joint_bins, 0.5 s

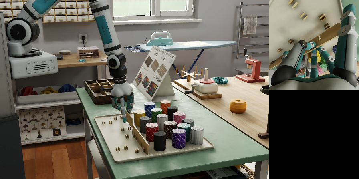R joints 37 40 124 22 8 -39, 420 -257 864, 15 -5 -99, 93 -33 15, 0, tips 0 -6 145, 101 -33 140, 5 7 147, -6 7 147, -93 -30 144. Torso joints 780. Base. Camera -382 -1441 1396, 56 78 -28, 81 -59 -1

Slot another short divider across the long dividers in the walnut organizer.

123 97 142 97 145 164 30 128 128 128 128 128 128 128 128 128 128 128 128 128 128 128 128 128 128 128
